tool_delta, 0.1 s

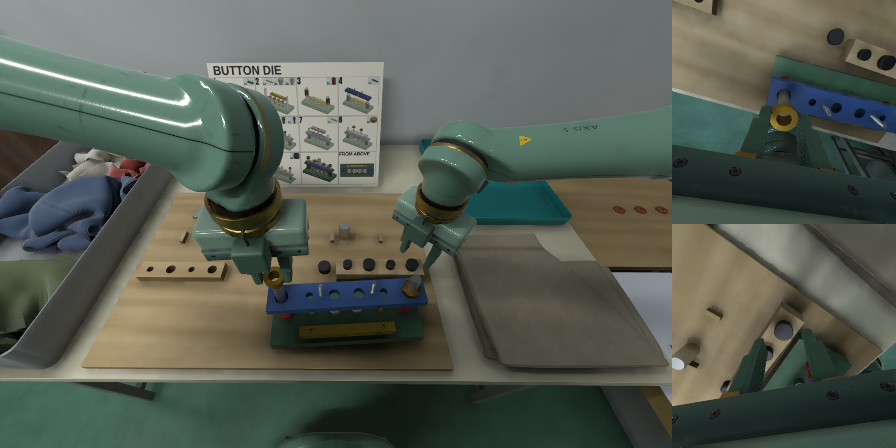R 149 405 268, 0 100 0, 72 0 -69, 40. L -87 321 180, 0 100 0, 100 0 7, 29. Base. Head 0 50. Camera 498, 0 77 64, 100 0 0

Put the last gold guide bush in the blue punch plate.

L501501505500500500471 E500500
